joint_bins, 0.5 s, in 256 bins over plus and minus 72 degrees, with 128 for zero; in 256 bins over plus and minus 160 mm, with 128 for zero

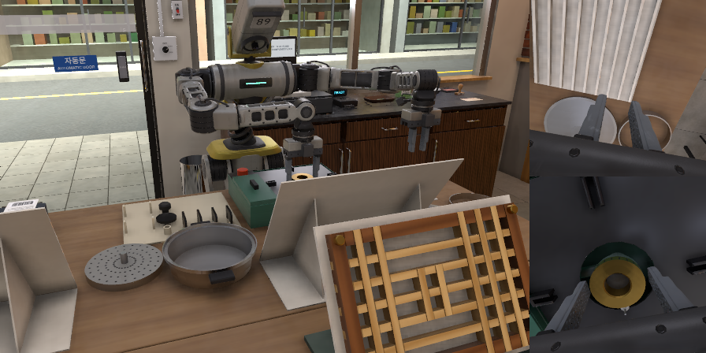R joints 80 5 -86 86 -100 93 -99, 411 53 79, 1 0 -100, 1 100 0, 76. L joints 85 64 -75 82 86 -99 17, 474 416 154, 1 0 -100, 1 100 0, 30. Torso joints 377. Base. Camera 1559 -443 564, -89 29 -36, 31 95 -1

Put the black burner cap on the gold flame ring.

135 128 134 129 135 135 127 177 128 128 128 128 128 128 128 70 128 128 128 128
